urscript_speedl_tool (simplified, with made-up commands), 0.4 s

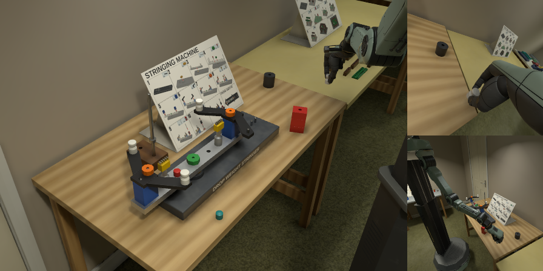R 510 772 1449, 1 100 0, -6 0 100, 5, tips 20 40 148, 21 76 150, 8 52 84, -14 49 75. Base. Camera 895, 0 59 81, 100 -1 0

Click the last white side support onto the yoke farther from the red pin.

speedl(in_tool([0.067, -0.070, -0.020, 0.00, 0.01, -0.30]), a=5)
rq_move(255)
set_thumb([0.003, -0.002, 0.001])
set_index([0.000, 0.000, 0.000])
set_middle([0.000, 0.000, 0.000])
set_ring([0.000, 0.000, 0.000])
set_base([0.000, 0.000, 0.000])
